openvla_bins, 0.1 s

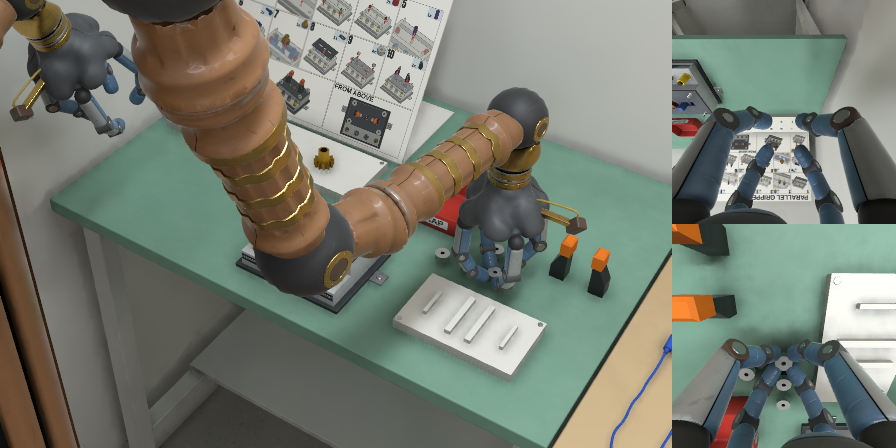R 241 72 1555, 0 76 65, -98 13 -15, 18, tips 0 -19 177, 19 0 177, 0 18 177, -19 0 178. L -336 -181 1542, 26 41 87, -94 33 12, 50, tips 0 35 179, 35 0 179, 0 -35 179, -34 0 179. Base. Camera 1102, 0 -75 -66

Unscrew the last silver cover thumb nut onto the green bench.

128 128 128 128 128 128 4 128 128 128 128 128 128 128 128 128 128 128 128 128 128 128 128 128 128 64 128 128 128 128 128 128 128 128 128 128 128 128 128 128 128
